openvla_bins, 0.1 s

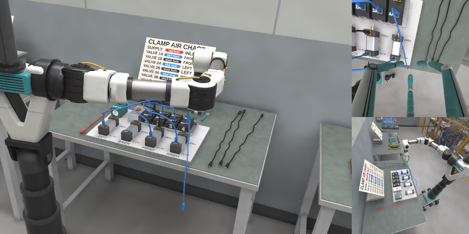R 92 13 1567, -6 87 49, 77 35 -53, 43, tips 0 -28 199, 24 14 199, -24 14 199. Base. Camera 1803, 5 -87 -48

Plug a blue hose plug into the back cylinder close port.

127 134 121 128 140 135 60 128 128 128 130 129 129 126 129 129 128 128 128
